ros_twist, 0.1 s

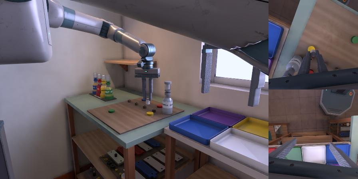R 541 -326 251, 0 0 -100, 0 100 0, 128. L 583 173 110, 1 0 -100, -71 70 0, 20. Base. Camera 133 -619 374, 41 88 -23, 90 -43 -3

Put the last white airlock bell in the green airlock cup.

right_twist: {linear: {x: 0.000, y: 0.004, z: 0.001}, angular: {x: 0.00, y: 0.00, z: 0.00}}
right_gripper: {position: 0.128}
left_twist: {linear: {x: -0.040, y: 0.233, z: 0.084}, angular: {x: -0.02, y: 0.01, z: -0.29}}
left_gripper: {position: 0.017}
cmd_vel: {linear: {x: 0.000, y: 0.000}, angular: {z: 0.00}}
